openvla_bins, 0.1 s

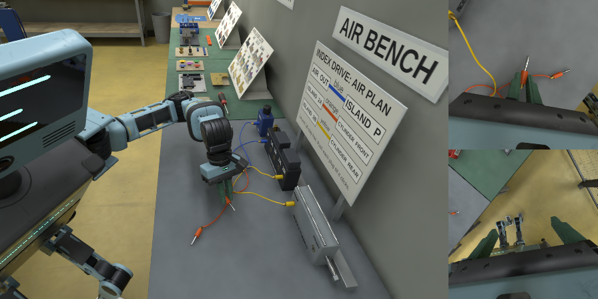R -269 232 165, -4 77 64, -39 57 -72, 110. L 6 143 755, 14 91 39, -85 31 -42, 12. Base. Camera 672, 4 -77 -64

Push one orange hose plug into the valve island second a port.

128 128 128 128 128 128 255 133 123 135 129 117 119 1 128 128 128
